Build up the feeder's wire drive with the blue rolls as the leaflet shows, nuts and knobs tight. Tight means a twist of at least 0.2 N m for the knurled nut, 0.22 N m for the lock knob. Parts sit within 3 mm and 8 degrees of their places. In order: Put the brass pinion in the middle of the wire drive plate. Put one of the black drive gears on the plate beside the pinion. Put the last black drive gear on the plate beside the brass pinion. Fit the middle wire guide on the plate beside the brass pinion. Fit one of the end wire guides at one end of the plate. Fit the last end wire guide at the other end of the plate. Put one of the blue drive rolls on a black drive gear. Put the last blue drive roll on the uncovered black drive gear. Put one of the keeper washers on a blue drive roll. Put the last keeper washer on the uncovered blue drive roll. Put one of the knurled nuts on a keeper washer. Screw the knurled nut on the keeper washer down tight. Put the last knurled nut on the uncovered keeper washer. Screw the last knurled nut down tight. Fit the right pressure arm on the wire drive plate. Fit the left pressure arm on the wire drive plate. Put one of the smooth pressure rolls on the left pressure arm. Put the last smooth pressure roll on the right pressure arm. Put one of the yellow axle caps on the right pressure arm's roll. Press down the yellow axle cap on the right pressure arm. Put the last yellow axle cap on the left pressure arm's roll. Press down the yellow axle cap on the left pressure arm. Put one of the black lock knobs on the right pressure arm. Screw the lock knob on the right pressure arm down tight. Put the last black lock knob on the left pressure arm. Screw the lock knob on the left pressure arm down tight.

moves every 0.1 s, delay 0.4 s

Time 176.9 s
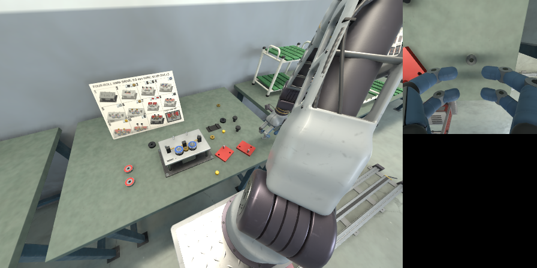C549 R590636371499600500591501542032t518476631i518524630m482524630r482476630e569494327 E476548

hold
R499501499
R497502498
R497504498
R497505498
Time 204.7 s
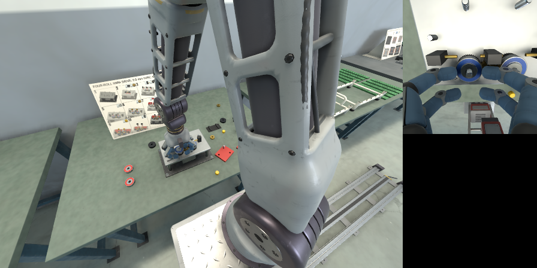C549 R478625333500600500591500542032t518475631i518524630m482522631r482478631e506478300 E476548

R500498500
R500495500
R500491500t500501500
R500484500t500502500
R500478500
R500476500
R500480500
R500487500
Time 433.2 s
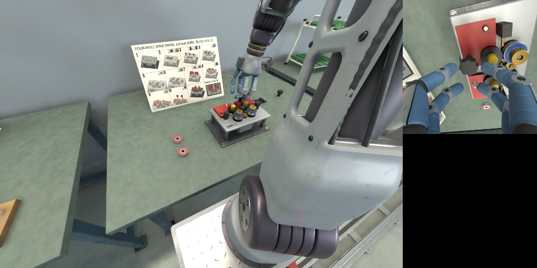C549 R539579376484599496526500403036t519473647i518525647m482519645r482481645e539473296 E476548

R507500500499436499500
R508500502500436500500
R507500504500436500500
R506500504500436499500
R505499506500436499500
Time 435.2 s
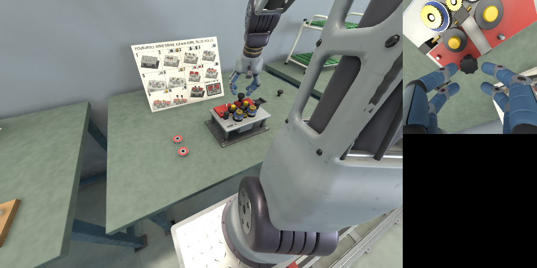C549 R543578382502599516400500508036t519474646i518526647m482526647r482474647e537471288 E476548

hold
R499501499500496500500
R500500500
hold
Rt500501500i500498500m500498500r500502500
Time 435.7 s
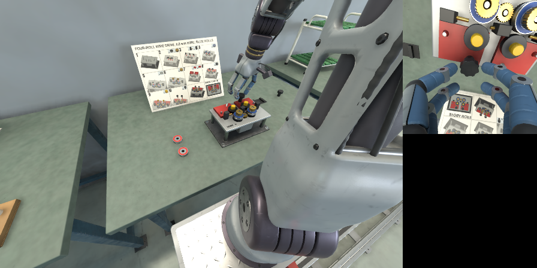C549 R540580381489599513424500435036t519474646i518526647m482526647r482474647e539471291 E476548

Rt500505500i500495500m500495500r500505500
Ri500495500m500495500
Rt500505500i500494500m500495500r500505500
R500501500500501500500t500505500i500495500m500495500r500505500
R500501500500502500500t500506498i500490497m500491497r500509497
R500500500500503500500t500518492i500473487m500475488r500525488
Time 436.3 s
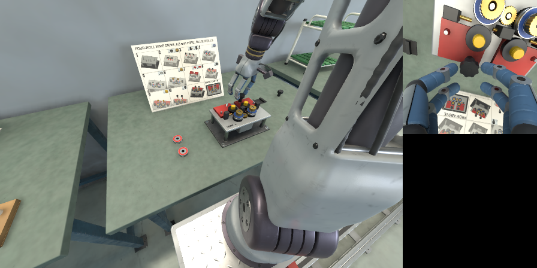C549 R540580380489599512427500432033t519475646i518524647m482524647r482476647e539471291 E476548

R501500501500509500500t500527486i500461478m500465479r500535480
R502500501500518500500t500524489i500466482m500477487r500523487
R503499502500531501500t500523490i500468484m500483492r500516492
R504499503500543501500t500519493i500472488m500488495r500511495
R505499502500550500500t500512496i500482493m500496499r500503500
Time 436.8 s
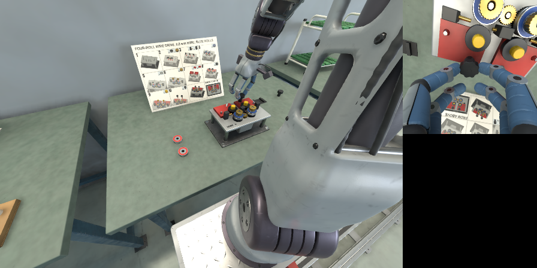C549 R540580380489599512425500434023t519480646i518519646m482510643r482490643e539471291 E476548

R506500502500553500500t500509497i500485495m500500501r500500501
R506500500500555500500t500511497i500484495m500498500r500502500
R506500499500555500500t500508498i500489497m500503501r500497501
R506500498501555500500m500502501r500498501
R506500497501556501500
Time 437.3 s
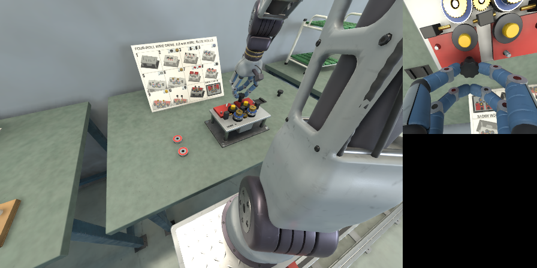C549 R542580381496599516403500476022t519481646i518519646m482505641r482494641e538471290 E476548

R505500495500558501500t500508498i500490497m500502501r500498501
R504501494500560501500i500489496m500501500r500499500
R503501493500562500500t500508497
R502501493500563500500
R500501493500563500500
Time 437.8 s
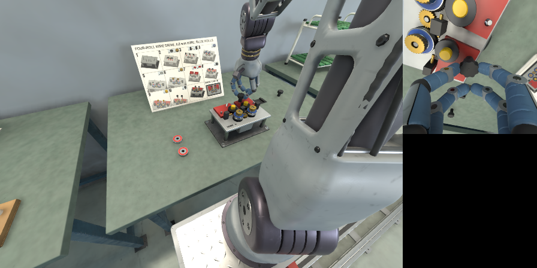C549 R546580381512599512429500571024t519480647i518519647m482508643r482491643e537471291 E476548

R498500493500563501500t500509497i500488496m500498499r500501499
R497501493500563501500t500512496i500485495m500495498r500505498
R496501494500563500500t500513495i500482493m500493497r500506497
R494500495500563500500r500505498
R493500497500563500500t500512496i500484494m500497499
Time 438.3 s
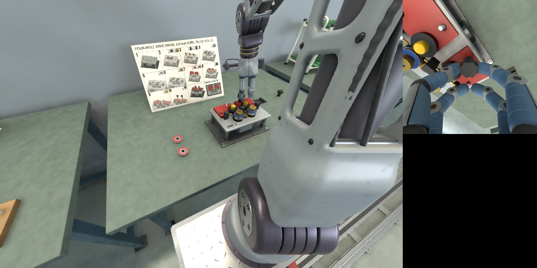C549 R547580377516599497516500599024t519479647i518519647m482509643r482490643e536473297 E476548

R493500498500563501500r500503499
R493501500500563501500
R493500501500563500500
R493500503500563500500t500511496i500485495m500498499r500502500
R494500504500563500500
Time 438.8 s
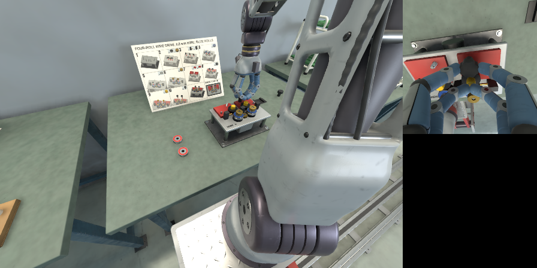C549 R544580374503599484598500521023t518480646i518519646m482506642r482493642e538474300 E476548

R495500506500563501500i500486496m500499500r500501500
R497500506500560501500i500487496
R498500505501550500500t500510497
R499500504500535500500i500487496m500500499r500500499
R499500502500518500500t500509497i500488496m500501500r500499500
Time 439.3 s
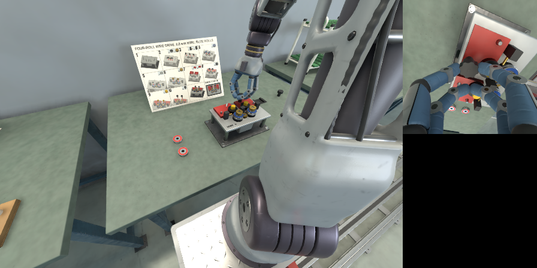C549 R540580375487599489564500423023t518480647i518519646m482506642r482493643e539473299 E476548

R500500501500507500500i500489496
R500500500i500488496
Rt501511497i499487496m500499500r500501500
Rt500510497i499488496
Rt500504499i500495499
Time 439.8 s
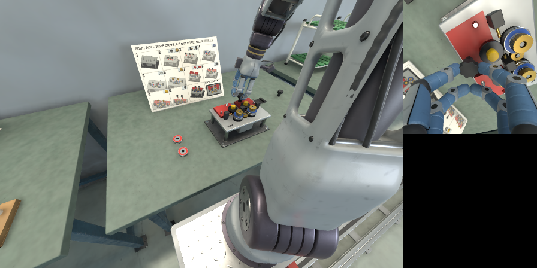C549 R539580377483599501496500400023t518480647i518519647m482507643r482492643e539472295 E476548

Rt499500500i500501500m500501500r500499500
R500500500500499500500t500499500
Rm500502500r500498500
R500500499500496500500t500499500i500501500m500502500r500498500
R500498499500491500500t500498500i500502500m500503500r500497500
R500496497500479500500t500494499i500505500m500508501r500492501
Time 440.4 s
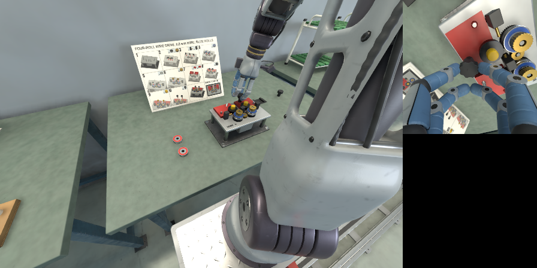C549 R539580378484599501494500400025t518479647i518520647m482507643r482492643e539472295 E476548

R501495496500466500500t500494499m500513502r500488502
R502496494500454500500t500497500m500512503r500488503
R503497495500446500500t500501500m500509502r500491502
R505498495500442499500m500505502r500495502
R506500495499441499500m500503501r500497501
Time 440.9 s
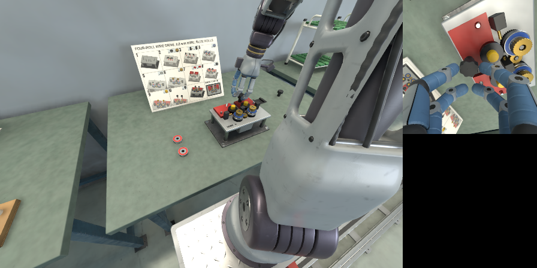C549 R539579377484599499509500400031t518475647i518523647m482512643r482488643e539472295 E476548

R507500497500441499500
R507500498500441500500m500501500
R507500499500441500500
R507500501499441499500
R506500503500441499500
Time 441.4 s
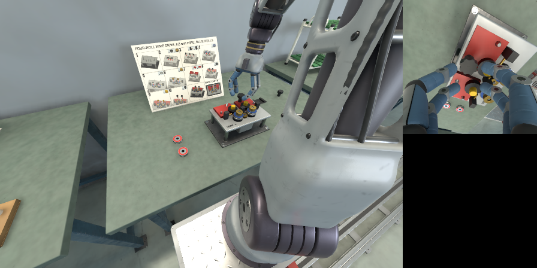C549 R541578374491599486584500446036t518473646i518526647m482525646r482475646e539473298 E476548

R506500504500441499500
R505500505500441500500
R504500506500440500500
R503499507500440499500
R502500507500441499500
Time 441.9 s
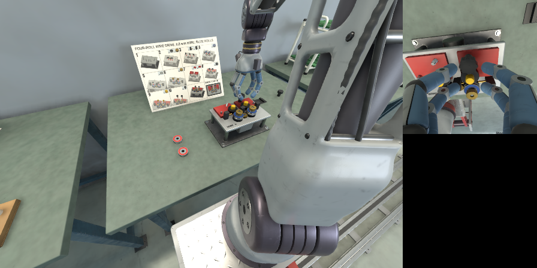C549 R545578374506599484594500534036t518473646i518526647m482526647r482475646e537473299 E476548

R500500507500441499500
R498500507500441500500
R497500506500441500500
R496500506500441500500
R495499505500442499500
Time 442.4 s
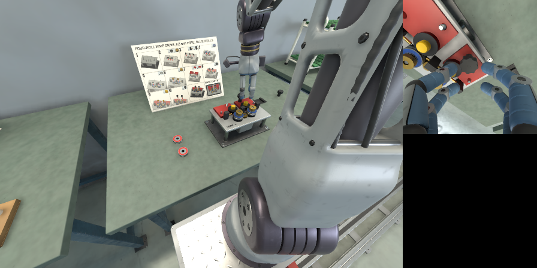C549 R547578377517599498509500600036t518473646i518526647m482526647r482475646e536472295 E476548

R494500504500444499500
R494500502500445499500
R494500501500446500500
R493500500500446500500
R493502499500446500500
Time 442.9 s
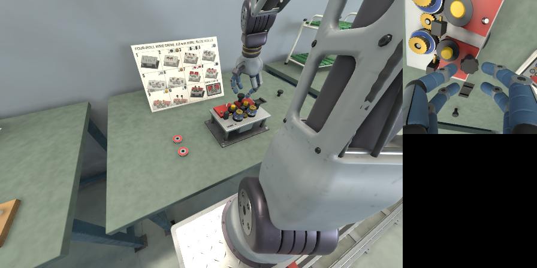C549 R545578381510599513420500560036t518473646i518526647m482526647r482475646e537471290 E476548

R494504497500448500500
R496505497500455500500
R497505497500465500500
R498504499500480499500
hold
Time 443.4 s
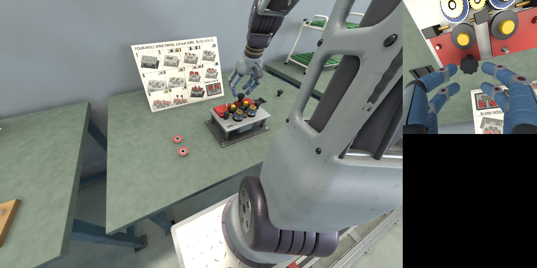C549 R542578381497599516402500481036t518473646i518526647m482526647r482475646e538471289 E476548

R500501500500499500500
hold
hold
Ri500499500
Rt501503500i500495500m500496500r500504500
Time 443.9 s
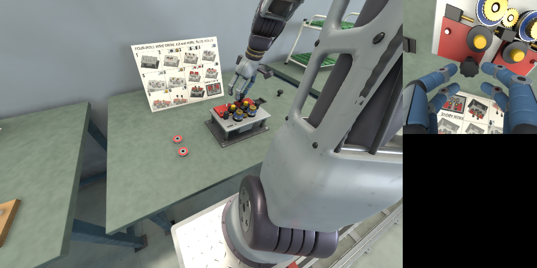C549 R540580380489599512430500429036t518473646i518526647m482526647r482475646e539471291 E476548

Rt501505500i500494500m500495500r500505500
R499499500i500494500m500495500
Rt500505500i500495499m500495500r500505500
R500500500500501500500t500505500m500496500
R501500500500503500500t500506498i500490496m500491497r500508497
R501500501500510500500t500517493i500473488m500476489r500523489
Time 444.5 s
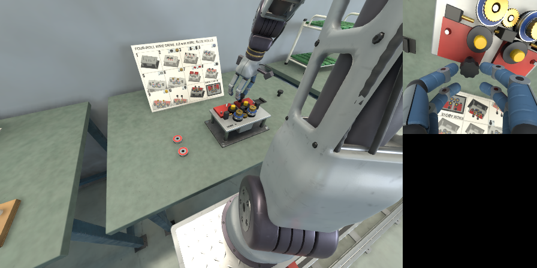C549 R540580380488599512430500429030t519476646i518522647m482523647r482477646e539471291 E476548

R501500501500518500500t500525487i500462479m500468481r500533481
R503500502500531500500t500522489i500467483m500479488r500522488
R505500503500543500500t500521491i500469486m500486494r500515494
R506499502500551500500t500519492i500471487m500488495r500512495
R506499501500554501500t500518494i500473489m500490496r500510496
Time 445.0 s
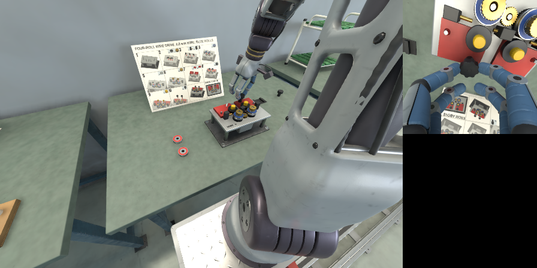C549 R540580380489599512426500433023t519480646i518519646m482510643r482490643e539471291 E476548

R507500500500555501500t500516494i500475490m500491496r500509496
R507500499500555500500t500515495i500477491m500493497r500507497
R506500498500556500500t500513495i500480492m500496498r500504498
R506500496500557500500t500511496i500482493m500498499r500502499
R505500495500558500500t500509497i500485495m500500501r500499500
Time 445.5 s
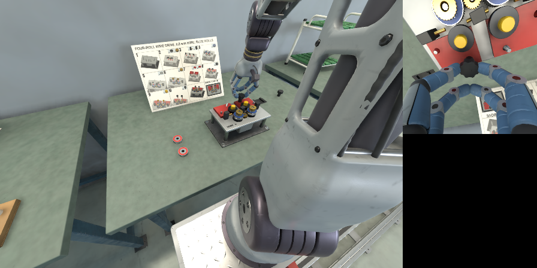C549 R543580382500599516400500499022t519480646i518518646m482506642r482495642e538471290 E476548

R504500494500560500500i500486496m500501501r500499501
R503500493500562501500
R502501493500564501500t500508498i500487496m500501500r500499501
R500501492500564500500t500507498i500488496r500499501
R498501492500564500500i500489497m500503501r500498501
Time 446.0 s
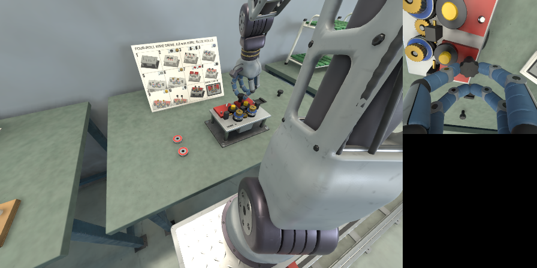C549 R546580380514599509442500582023t519480646i518519647m482507642r482493642e536471292 E476548

R497501493500564500500t500506498i500491497m500503501r500497501
R496501494500564501500m500504501r500496501
R494501495500563501500i500491497
R493500496500563500500t500508498i499490497m500499500r500500499
R493501498500563500500t500510497i499487496m500496499r500504499
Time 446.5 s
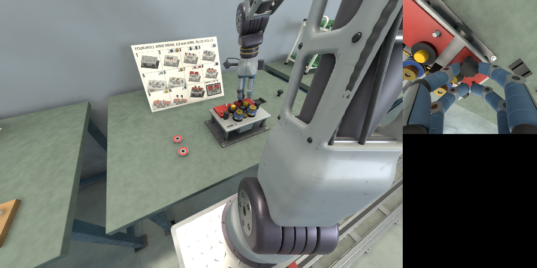C549 R547580376515599492545500589023t518480647i518519647m482508643r482491644e536473298 E476548

R493501500500564501500t500511496i499484494m500493497r500507497
R493501501500564501500i499485495m500496498r500505498
R493500503500564501500t500510497i499487496m500499500r500501500
R494500504500563500500t500509497i499489496m500501501r500499501
R495500506500563501500i499489497
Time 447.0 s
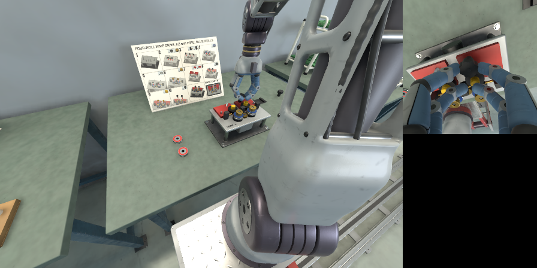C549 R543580373500599484600500501023t518479647i518519647m482510644r482489644e538474300 E476548

R496500506500560501500i499490497m500502501r500498501
R498500506500550501500t500508498i499490497
R499500504500536500500t501507498i499491497m500503501r500497501
R500500502500519500500i499491498
Ri499492498
